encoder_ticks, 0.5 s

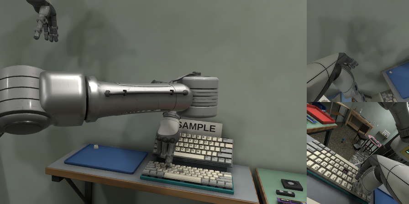R joints 59 78 -61 87 114 -114 -141, 511 -523 50, 0 1 -100, -97 23 0, 2, tips 16 37 134, 17 63 135, 7 48 76, -11 44 68. L joints 119 35 -64 74 -97 99 -116, 584 -68 441, 0 0 -100, -100 0 0, 104, tips 9 10 133, 25 -112 135, 6 -113 135, -11 -113 131. Torso joints 671. Base. Camera -398 -496 407, 98 4 -17, 5 -100 6
2723,2933,1355,3042,3345,751,448,2,16,37,134,17,63,135,7,48,76,-11,44,68,3406,2449,1319,2891,946,3170,728,104,9,10,133,25,-112,135,6,-113,135,-11,-113,131,671,0,0,2048

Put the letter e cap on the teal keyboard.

2733,2936,1332,3047,3348,764,442,0,16,39,133,17,61,134,7,48,76,-11,44,68,3405,2450,1319,2893,946,3169,730,104,9,10,133,25,-112,135,6,-113,135,-11,-113,131,672,0,0,2048
